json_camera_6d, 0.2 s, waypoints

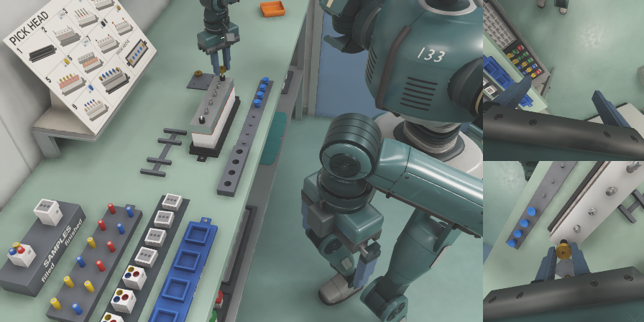R -57 -270 1257, 6 71 70, -79 47 -40, 26. L 138 130 649, 6 71 70, 51 59 -63, 110. Base. Camera 822, -6 -71 -70
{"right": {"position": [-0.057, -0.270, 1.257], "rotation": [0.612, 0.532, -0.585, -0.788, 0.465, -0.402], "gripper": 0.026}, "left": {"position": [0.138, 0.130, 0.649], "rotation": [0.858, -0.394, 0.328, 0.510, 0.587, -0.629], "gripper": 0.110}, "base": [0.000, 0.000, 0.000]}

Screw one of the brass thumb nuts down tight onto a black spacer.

{"right": {"position": [-0.056, -0.267, 1.260], "rotation": [0.612, 0.532, -0.585, -0.788, 0.465, -0.403], "gripper": 0.015}, "left": {"position": [0.138, 0.130, 0.649], "rotation": [0.859, -0.394, 0.328, 0.510, 0.587, -0.629], "gripper": 0.110}, "base": [0.000, 0.000, 0.000]}
